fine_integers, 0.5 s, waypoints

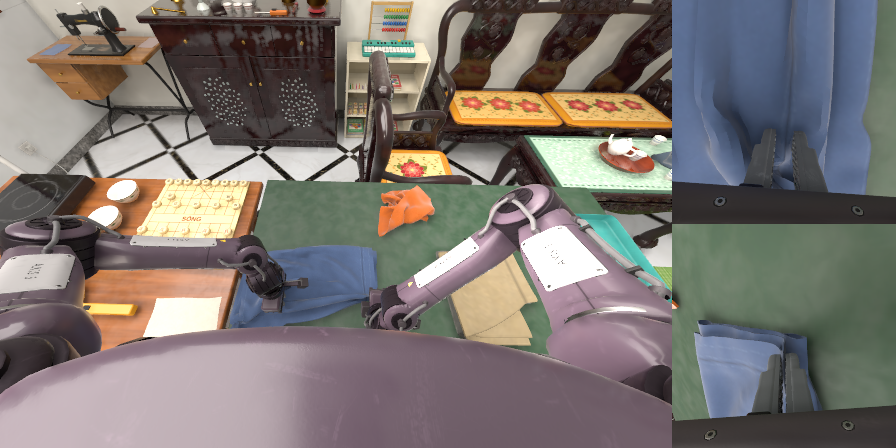R 315 -107 794, 59 0 -81, -81 1 -59, 3. L 296 184 783, -1 0 -100, -100 -4 1, 15. Base. Head 2 58. Camera 124 4 1519, 53 2 -85, 4 -100 0
31456,-10700,79364,-18507,18643,-6077,313,29648,18393,78314,22563,-21778,-79,1464,0,0,0,373,10039

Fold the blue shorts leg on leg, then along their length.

31471,-10711,79359,-18511,18646,-6080,23,29699,18421,78313,22554,-21769,-83,964,1,2,1,384,10040
